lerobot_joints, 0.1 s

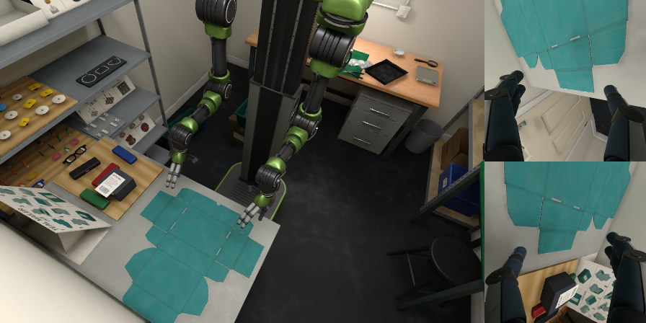R joints -4 -8 105 -8 -96 -16, 498 -197 939, 62 10 -78, 71 33 62, 123, tips 0 -71 146, 12 70 147, -12 70 147. L joints -4 -8 105 -8 -96 -16, 499 200 939, 62 -10 -78, -71 33 -62, 124, tips 0 71 146, 12 -70 147, -12 -70 147. Torso joints 787. Base. Camera 959 331 1979, -55 -24 -80, -48 88 6
{"right_j1.pos": -4.2, "right_j2.pos": -8.2, "right_j3.pos": 105.2, "right_j4.pos": -7.9, "right_j5.pos": -96.4, "right_j6.pos": -15.6, "right_grip.pos": 98, "right_thumb_x.pos": 0.0, "right_thumb_y.pos": -70.6, "right_thumb_z.pos": 146.0, "right_index_x.pos": 11.5, "right_index_y.pos": 69.7, "right_index_z.pos": 147.2, "right_middle_x.pos": -11.5, "right_middle_y.pos": 69.8, "right_middle_z.pos": 147.2, "left_j1.pos": -3.7, "left_j2.pos": -8.1, "left_j3.pos": 105.1, "left_j4.pos": -7.9, "left_j5.pos": -96.2, "left_j6.pos": -16.0, "left_grip.pos": 98, "left_thumb_x.pos": 0.0, "left_thumb_y.pos": 70.7, "left_thumb_z.pos": 146.3, "left_index_x.pos": 11.5, "left_index_y.pos": -70.4, "left_index_z.pos": 147.3, "left_middle_x.pos": -11.5, "left_middle_y.pos": -70.4, "left_middle_z.pos": 147.3, "t1.pos": 787.0, "forward.pos": 0.0, "left.pos": 0.0, "turn_left.pos": 0.0}

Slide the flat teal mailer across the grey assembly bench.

{"right_j1.pos": -3.9, "right_j2.pos": -2.2, "right_j3.pos": 97.1, "right_j4.pos": -12.1, "right_j5.pos": -91.7, "right_j6.pos": -27.2, "right_grip.pos": 96, "right_thumb_x.pos": 0.0, "right_thumb_y.pos": -68.6, "right_thumb_z.pos": 146.1, "right_index_x.pos": 11.5, "right_index_y.pos": 69.3, "right_index_z.pos": 147.3, "right_middle_x.pos": -11.5, "right_middle_y.pos": 69.3, "right_middle_z.pos": 147.3, "left_j1.pos": -3.4, "left_j2.pos": -2.2, "left_j3.pos": 97.3, "left_j4.pos": -12.4, "left_j5.pos": -91.5, "left_j6.pos": -27.6, "left_grip.pos": 97, "left_thumb_x.pos": 0.0, "left_thumb_y.pos": 69.1, "left_thumb_z.pos": 146.3, "left_index_x.pos": 11.5, "left_index_y.pos": -69.8, "left_index_z.pos": 147.6, "left_middle_x.pos": -11.5, "left_middle_y.pos": -69.8, "left_middle_z.pos": 147.6, "t1.pos": 787.1, "forward.pos": 0.1, "left.pos": 0.1, "turn_left.pos": 0.0}
